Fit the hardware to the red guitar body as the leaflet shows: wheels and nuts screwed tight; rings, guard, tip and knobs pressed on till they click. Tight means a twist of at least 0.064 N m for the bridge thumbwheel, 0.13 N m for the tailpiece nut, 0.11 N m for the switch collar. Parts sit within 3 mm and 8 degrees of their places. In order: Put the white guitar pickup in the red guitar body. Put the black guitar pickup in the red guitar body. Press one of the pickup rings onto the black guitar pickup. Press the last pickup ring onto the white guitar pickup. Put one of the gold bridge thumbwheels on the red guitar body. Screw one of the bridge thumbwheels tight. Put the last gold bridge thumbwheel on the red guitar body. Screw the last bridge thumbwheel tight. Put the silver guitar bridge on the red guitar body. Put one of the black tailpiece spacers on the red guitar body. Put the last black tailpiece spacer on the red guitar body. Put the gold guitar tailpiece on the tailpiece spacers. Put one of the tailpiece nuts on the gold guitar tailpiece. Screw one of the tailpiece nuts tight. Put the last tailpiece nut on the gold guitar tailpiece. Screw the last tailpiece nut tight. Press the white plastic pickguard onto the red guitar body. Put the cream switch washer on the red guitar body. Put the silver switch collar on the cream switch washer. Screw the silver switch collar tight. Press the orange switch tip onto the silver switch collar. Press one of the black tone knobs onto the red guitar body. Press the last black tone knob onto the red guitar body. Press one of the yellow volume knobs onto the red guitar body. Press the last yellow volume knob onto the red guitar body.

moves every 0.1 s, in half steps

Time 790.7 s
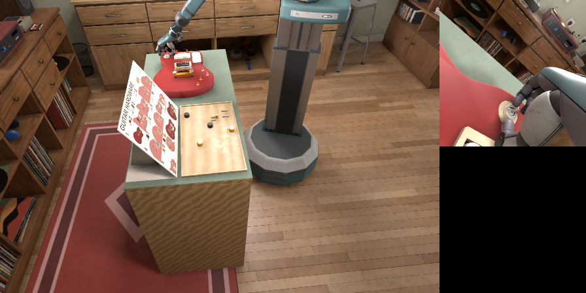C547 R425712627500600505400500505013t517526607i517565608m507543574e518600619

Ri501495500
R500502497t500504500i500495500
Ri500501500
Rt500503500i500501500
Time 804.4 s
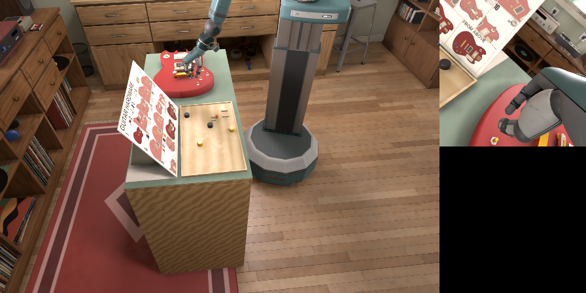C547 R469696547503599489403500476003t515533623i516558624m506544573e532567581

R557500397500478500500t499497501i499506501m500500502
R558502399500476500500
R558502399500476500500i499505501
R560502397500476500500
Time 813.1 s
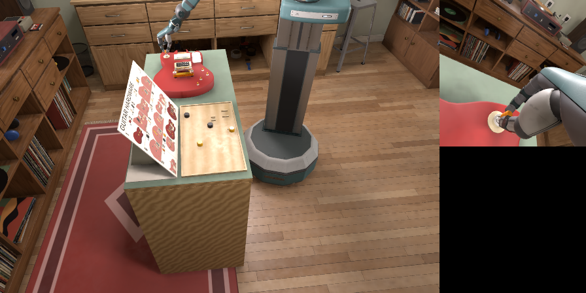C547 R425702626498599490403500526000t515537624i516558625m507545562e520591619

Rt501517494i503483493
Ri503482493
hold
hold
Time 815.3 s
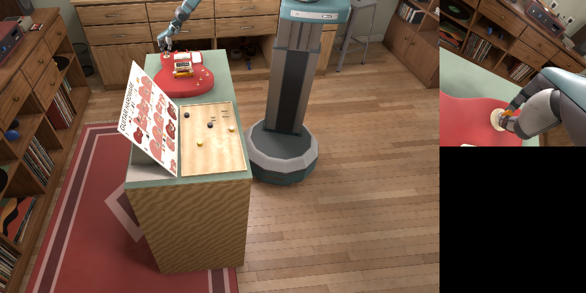C547 R425705626499600492403501523000t516537624i516557625m507545562e519593619

Rt500499500i500501500
Rt500497500i499503500
Rt500497500i499504500
hold
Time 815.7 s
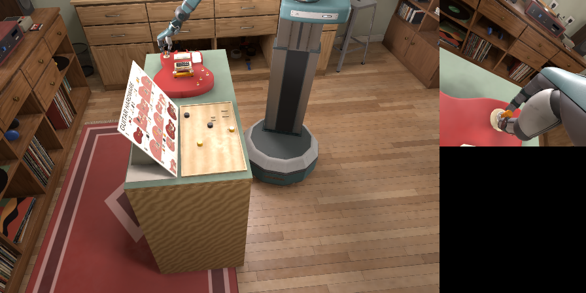C547 R425705626499600492403501523004t516534624i516560625m507545562e519593619

Rt500498500i500502500m500500501
Rt500498500i500501500m500499505
Rt500498500i500501500m500497506
Rt500498500i500501500m500500506
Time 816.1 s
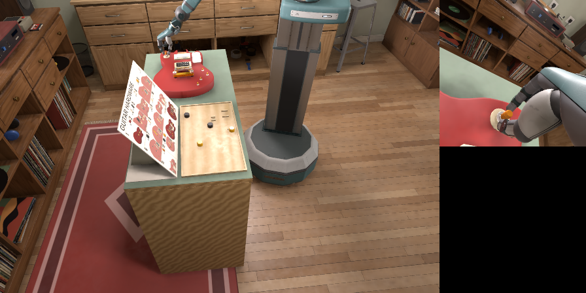C547 R425705626499600492403501523007t515531624i515563625m507543567e519593619

Ri500501500m500500503
Rm500500502
Rm500500502
hold
Rm500500502
Rm500500502
Rm499500502
R501496499t500493500i500506500m499500502
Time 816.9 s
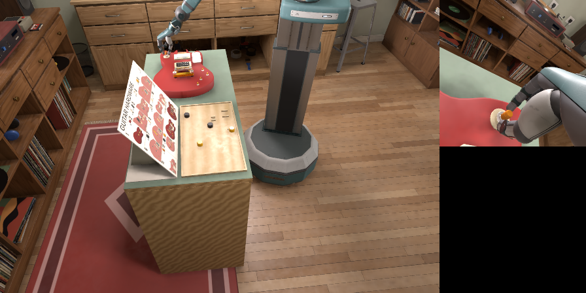C547 R425705626499600492403501523008t515530624i516564625m507543572e519593619

R501476499t500492500i500508500m500500502
R503454494
R516446468500494500500
R530452435501488499500
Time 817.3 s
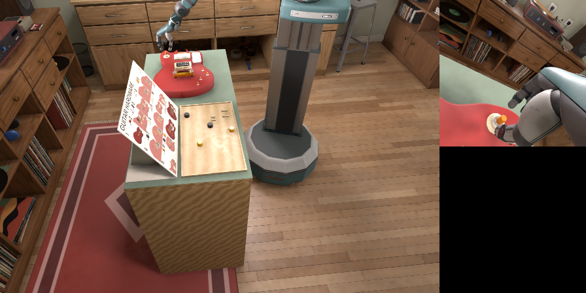C547 R426698624499600492402500522019t515523624i516571625m507543574e520586618

R539470411501484499500
R544488399501482499500
R545502395501480499500
R544506394503480500500
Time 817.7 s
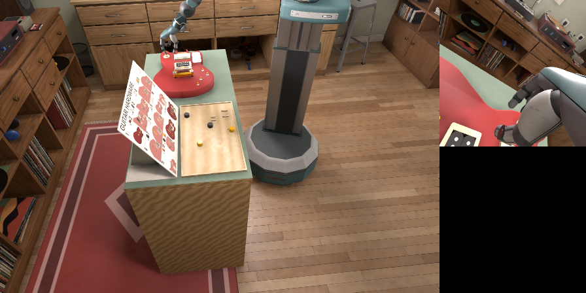C547 R435694605500600493400501509020t515523624i516572625m507543574e523576609

R545508392503478500500
R547506391501478499500
R548508392501478499500
R547506393500478500500
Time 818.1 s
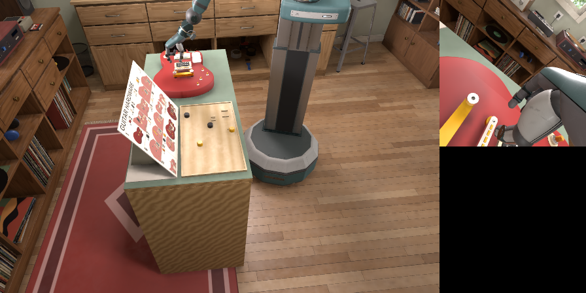C547 R444695583501600495400501494020t515522624i516572625m507543574e525573598

R547508393500478500500
R545508392500478500500
R547508391500478500500
R547506391501476501500
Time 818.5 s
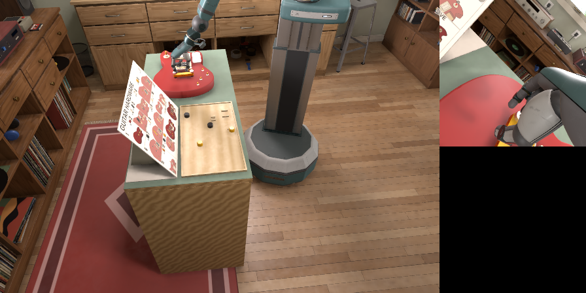C547 R453697562501600496402500478020t515522624i516572625m507543574e528572587

R548506392503476500500
R548508392501476499500
R548508392500478500500
R548508392501478501500
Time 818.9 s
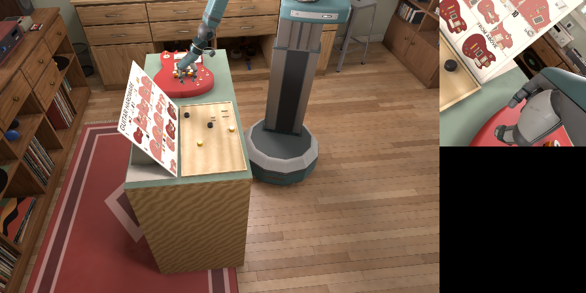C547 R463698540502600498407500462020t515522624i516572625m507543574e531572576

R548506392501476501500
R548506392501476501500
R548506392500478500500
R550508393500478500500
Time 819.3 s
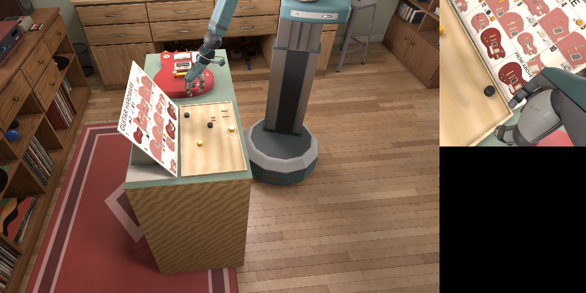C547 R472700519501600499415500447020t515522624i516572625m507543574e536575565

R550510393501478501500
R548514395501478501500
R546522401499480501500
R542530411499482501500
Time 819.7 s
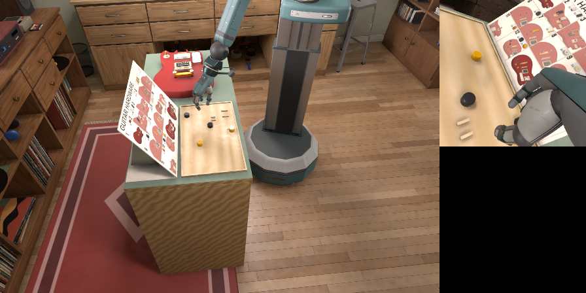C547 R481703498500600500424500435020t515522624i516572625m507543574e541581555

R530536438500488500500
R517536464500494500500
R507522487
R504508496
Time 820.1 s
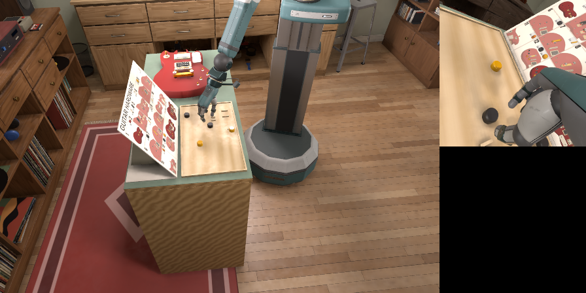C547 R485709489500600500428501430020t515522624i516572625m507543574e543588550

hold
hold
R504506490500498500500
R509516481500496500500
